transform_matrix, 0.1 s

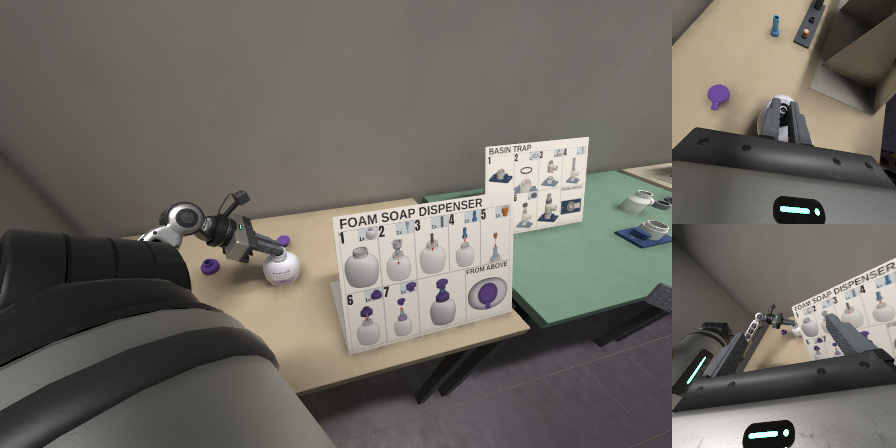R 323 -73 378, 12 99 -7, 90 -14 -40, 110. L 289 438 124, 69 -27 -68, -36 -93 0, 12. Base. Head 43 40. Camera 102 58 527, 56 53 -64, 68 -73 0
right matrix: 0.410 0.904 0.121 0.323 0.014 -0.139 0.990 -0.073 0.912 -0.404 -0.070 0.378; gripper: 0.110
left matrix: 0.628 -0.365 0.687 0.289 -0.248 -0.931 -0.267 0.438 0.738 -0.002 -0.675 0.124; gripper: 0.012
base: 0.000 0.000 0.000
head: 0.750 0.690

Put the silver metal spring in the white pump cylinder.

left matrix: 0.624 -0.364 0.691 0.289 -0.244 -0.931 -0.271 0.438 0.742 0.001 -0.670 0.124; gripper: 0.021
